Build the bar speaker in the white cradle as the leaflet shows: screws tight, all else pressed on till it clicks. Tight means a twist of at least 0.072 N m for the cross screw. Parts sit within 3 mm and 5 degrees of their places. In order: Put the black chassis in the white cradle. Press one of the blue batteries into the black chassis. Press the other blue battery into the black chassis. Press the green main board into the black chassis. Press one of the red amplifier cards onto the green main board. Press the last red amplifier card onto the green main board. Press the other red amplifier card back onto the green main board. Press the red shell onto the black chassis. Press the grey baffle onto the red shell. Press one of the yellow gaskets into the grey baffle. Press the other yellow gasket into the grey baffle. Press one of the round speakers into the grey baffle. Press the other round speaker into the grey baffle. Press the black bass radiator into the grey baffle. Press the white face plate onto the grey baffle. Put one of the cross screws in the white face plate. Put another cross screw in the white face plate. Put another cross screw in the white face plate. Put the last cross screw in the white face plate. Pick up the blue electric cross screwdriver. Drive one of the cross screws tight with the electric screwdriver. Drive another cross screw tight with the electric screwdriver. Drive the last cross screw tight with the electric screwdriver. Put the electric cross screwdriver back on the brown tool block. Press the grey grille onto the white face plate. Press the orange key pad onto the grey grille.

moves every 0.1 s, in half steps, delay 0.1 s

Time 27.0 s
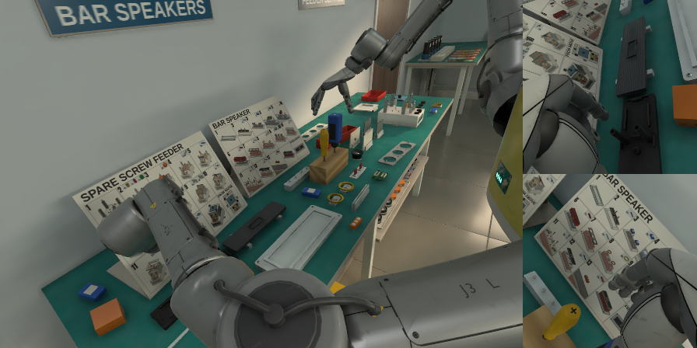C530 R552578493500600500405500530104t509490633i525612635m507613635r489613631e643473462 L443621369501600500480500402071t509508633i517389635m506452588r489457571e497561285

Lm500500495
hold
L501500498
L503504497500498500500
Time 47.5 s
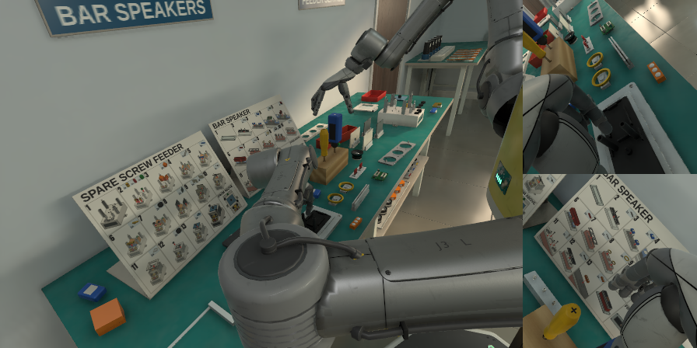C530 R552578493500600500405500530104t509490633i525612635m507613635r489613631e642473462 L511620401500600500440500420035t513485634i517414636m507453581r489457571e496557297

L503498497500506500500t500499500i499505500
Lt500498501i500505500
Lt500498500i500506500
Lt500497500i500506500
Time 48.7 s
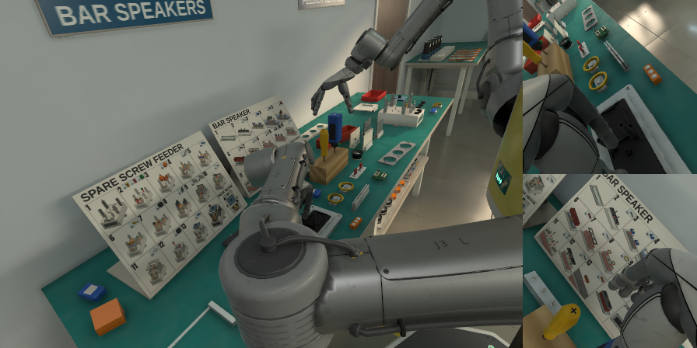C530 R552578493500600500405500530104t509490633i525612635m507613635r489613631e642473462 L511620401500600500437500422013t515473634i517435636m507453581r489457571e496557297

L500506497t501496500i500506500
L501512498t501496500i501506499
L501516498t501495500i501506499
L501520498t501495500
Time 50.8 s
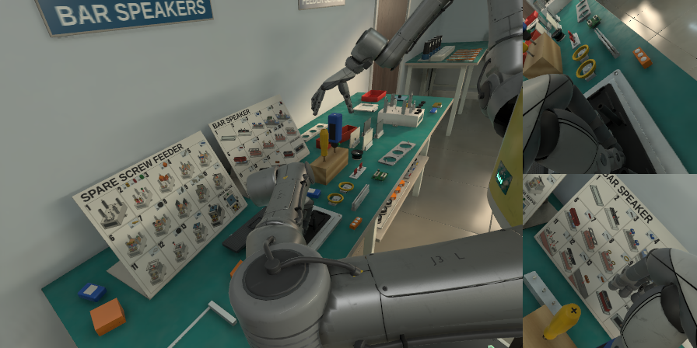C530 R552578493500600500405500530104t509490633i525612635m507613635r489613631e642473462 L511632401500600501437501422000t518455634i519446635m507453574r489457566e497565298

L500512500t505464480m500500497r500499497
Lt505464480m500500497r500499497
L500514497t504464480m500500497r500499497
Lt504464480m500499498
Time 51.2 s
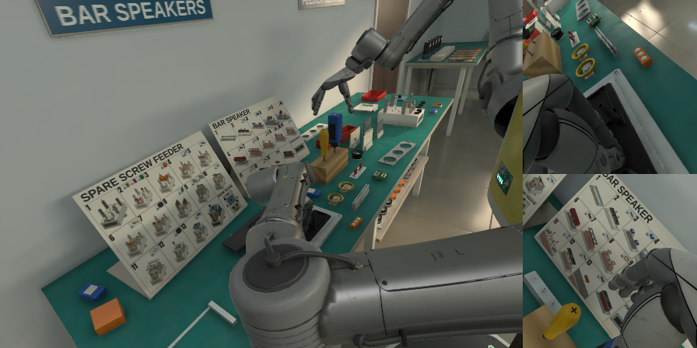C530 R553578493500600500405500530104t509490633i525612635m507613635r489613631e642473462 L511632401500600500437500422000t518456634i519447635m507453570r489455562e497564298

Lt504464480m500499498r500499499
Lt504464480i507535478m500499499r500498499
Lt504464480
Lt504464480
Lt504464480
L500516497t504464480
L500518497t504464480
L500520497t505464480
L500522497t505464480
Lt505463480
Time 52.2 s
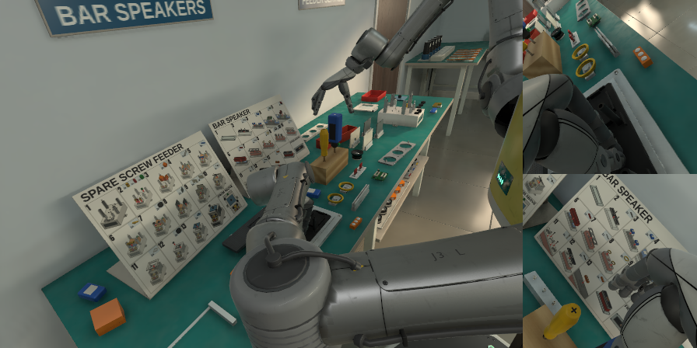C530 R553578493500600500405500530104t509490633i525612635m507613635r489613631e642473462 L511632401500600500438500422000t518456634i519447635m507452568r489453560e497564298

Lt505463480
Lt505463480
Lt505463480
L500518497t505463480
L500508497t505463480
L500492497t505463480
L500472497t505464480
L503454497t505464480
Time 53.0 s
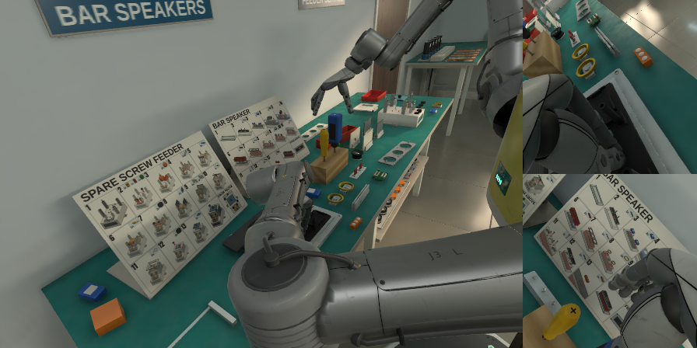C530 R552578493500600500405501530104t509490633i525612635m507613635r489613631e642473461 L511630401500600500437500422000t518456634i519447635m507452568r489453560e497563298

L504446495t505464480
L503450497t505464480
L501462498t505464481
L500474500t505464481
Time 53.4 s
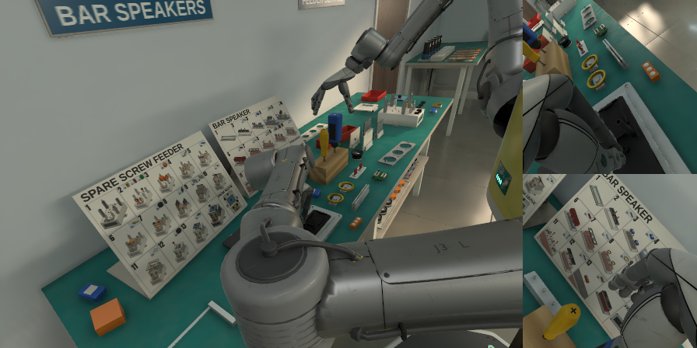C530 R552577493500600500405500530104t509490633i525612635m507613635r489613631e642473461 L511620401500600500437500422000t518456634i519447635m507452568r489453560e496558297

Lt505464481
Lt505464480
Lt505464480
Lt505464480
Lt505464481
Lt503468484i506530483
Lt503470486i504522489m500500502
Lt499490497i501501499m500504516r500501501
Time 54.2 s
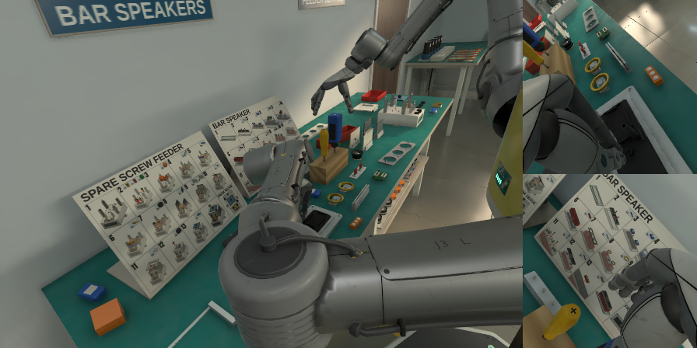C530 R552578493500600500405500530104t509490633i525612635m507613635r489613631e642473461 L511619401500600500437500422000t518456634i518446635m507452568r489453560e496557297

Lt494521504i500470505m499485551r500502504
Lt492546502i504451501m499449561r500501507
Lt492546501i505456500m501435544r500502509
Lt495532497i503472496r500502507
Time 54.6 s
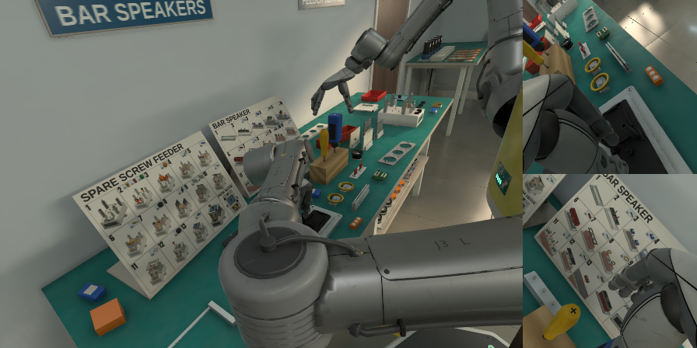C530 R552578493500600500405500530104t509490633i525612635m507613635r489613631e642473461 L511619401500600500437500422072t511493637i522400638m506409634r489455567e496557297

Lt498517496i504487497m501480501
Lm500493500
Lt500503499i502500500m500502500
L503498503t500497500i501505500m500507500
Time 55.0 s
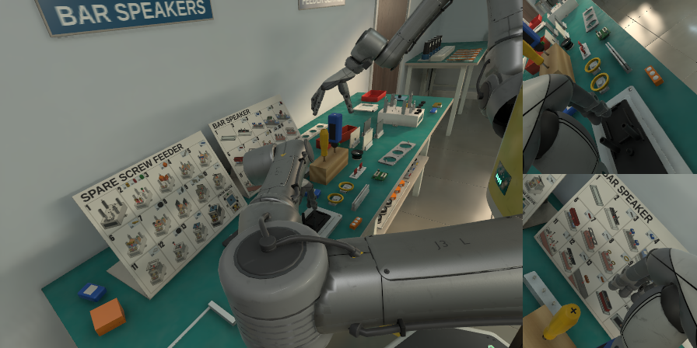C530 R552578493500600500405500530104t509490633i525612635m507613635r489613631e642473461 L511619401500600500437500422104t509509633i525389635m507389635r489457571e496557297

L504498511500498500500t501493501i500508500m500510500
L506498521t501491500i500509499m500510500e502494525
L510498530500498500500t502490500i500509500m500511500
L515498540502496501500t502490500i500510500m500511500
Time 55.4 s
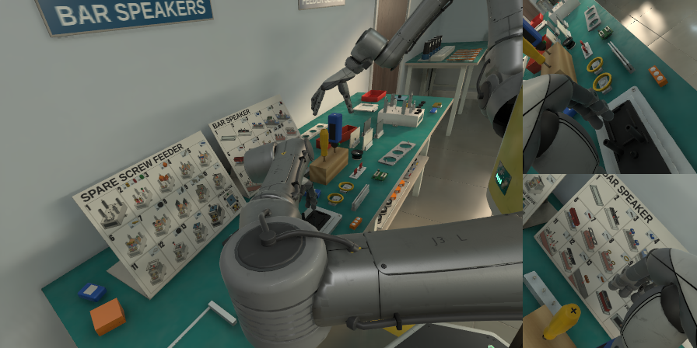C530 R552577493500600500405500530104t509490633i525612635m507613635r489613631e642473463 L512619405500600499438500421084t510500634i525399635m507401635r489457571e496556302

L516498546502494501500t502490500i500510500m500510500
L518496553502494501500t502489500i500505500m500505500
L521498561500494500500t501496500i500505500m500503500
L521498567500494500500t501496500i500504500
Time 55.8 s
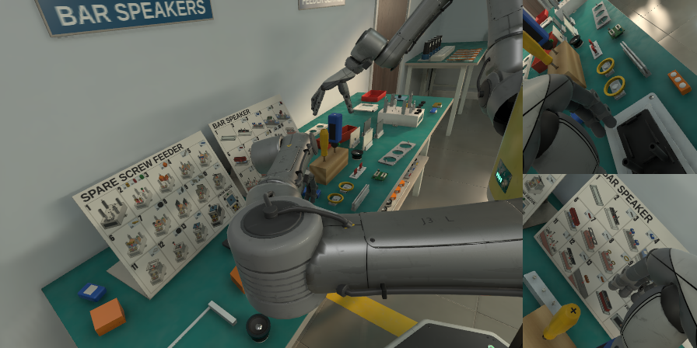C530 R552578493500600500405500530104t509490633i525612635m507613635r489613631e642473463 L515618416500600499441500419061t512487634i525409635m507412635r489457571e498557313

L520498568502494501500t500496500m500503500
L521498567502494501500t500501500i500501500m500501500e519496567
L523498565502492501500t500499500i500501500m500501500
L523496568503492503500m500499500
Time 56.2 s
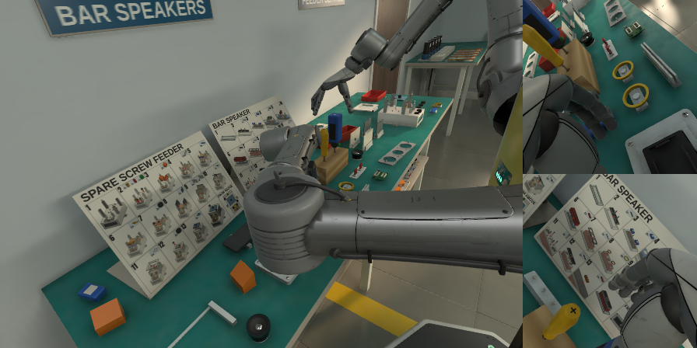C530 R552578493500600500405500530104t509490633i525612635m507613635r489613631e642473462 L519619431500600499445499416056t513486634i525413635m507414635r489457571e502556327

L523498568503494503500t500499500
L521498567503494500500
L520498565503494500500
L516508557502494501500
